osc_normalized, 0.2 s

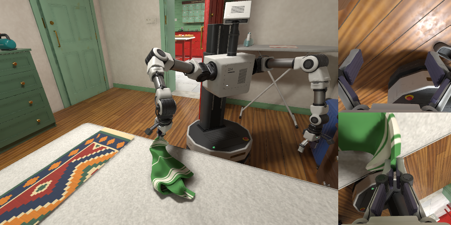R 382 -637 614, -38 -7 -92, -80 -48 37, 3. L 563 248 407, 0 0 -100, 0 -100 0, 96. Camera 1101 -828 1122, -85 29 -45, 33 94 -3

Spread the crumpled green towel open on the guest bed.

[-0.148, -0.020, -0.137, -0.114, 0.098, 0.119, 1.00, 0.000, 0.000, 0.000, 0.000, 0.000, 0.000, -1.00]
